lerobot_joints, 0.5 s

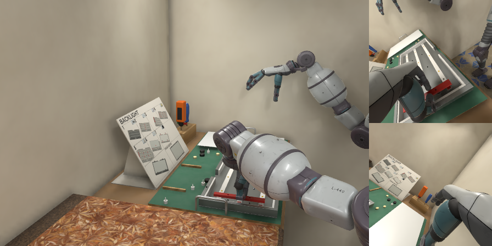R joints 18 31 29 124 46 -82 -6, 585 -482 274, 38 3 -93, 92 8 38, 119, tips 21 -14 152, 30 130 154, 6 130 155. L joints 46 44 -44 103 78 -81 -50, 576 180 44, -3 14 -99, 1 99 14, 2, tips 24 -42 133, 27 -74 135, 9 -55 78. Torso joints 554. Base. Camera 444 1195 599, 30 -91 -28, -95 -31 -1
{"right_j1.pos": 17.5, "right_j2.pos": 31.0, "right_j3.pos": 28.9, "right_j4.pos": 124.4, "right_j5.pos": 46.0, "right_j6.pos": -82.0, "right_j7.pos": -6.3, "right_grip.pos": 100, "right_thumb_x.pos": 21.3, "right_thumb_y.pos": -13.5, "right_thumb_z.pos": 151.9, "right_index_x.pos": 29.9, "right_index_y.pos": 129.6, "right_index_z.pos": 153.6, "right_middle_x.pos": 5.8, "right_middle_y.pos": 130.3, "right_middle_z.pos": 154.5, "left_j1.pos": 46.2, "left_j2.pos": 43.8, "left_j3.pos": -43.7, "left_j4.pos": 102.6, "left_j5.pos": 78.2, "left_j6.pos": -81.5, "left_j7.pos": -49.5, "left_grip.pos": 2, "left_thumb_x.pos": 24.1, "left_thumb_y.pos": -42.3, "left_thumb_z.pos": 133.1, "left_index_x.pos": 26.8, "left_index_y.pos": -73.6, "left_index_z.pos": 135.0, "left_middle_x.pos": 8.9, "left_middle_y.pos": -55.5, "left_middle_z.pos": 78.5, "t1.pos": 553.7, "forward.pos": 0.0, "left.pos": 0.0, "turn_left.pos": 0.0}

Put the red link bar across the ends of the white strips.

{"right_j1.pos": 17.5, "right_j2.pos": 31.1, "right_j3.pos": 28.9, "right_j4.pos": 124.4, "right_j5.pos": 46.0, "right_j6.pos": -82.0, "right_j7.pos": -6.2, "right_grip.pos": 100, "right_thumb_x.pos": 21.3, "right_thumb_y.pos": -13.4, "right_thumb_z.pos": 152.0, "right_index_x.pos": 30.0, "right_index_y.pos": 129.5, "right_index_z.pos": 153.6, "right_middle_x.pos": 5.7, "right_middle_y.pos": 130.2, "right_middle_z.pos": 154.5, "left_j1.pos": 45.8, "left_j2.pos": 43.4, "left_j3.pos": -44.1, "left_j4.pos": 101.6, "left_j5.pos": 78.0, "left_j6.pos": -81.2, "left_j7.pos": -50.2, "left_grip.pos": 0, "left_thumb_x.pos": 24.7, "left_thumb_y.pos": -46.6, "left_thumb_z.pos": 131.1, "left_index_x.pos": 27.6, "left_index_y.pos": -68.8, "left_index_z.pos": 132.9, "left_middle_x.pos": 8.9, "left_middle_y.pos": -54.7, "left_middle_z.pos": 79.0, "t1.pos": 553.7, "forward.pos": 0.0, "left.pos": 0.1, "turn_left.pos": 0.0}
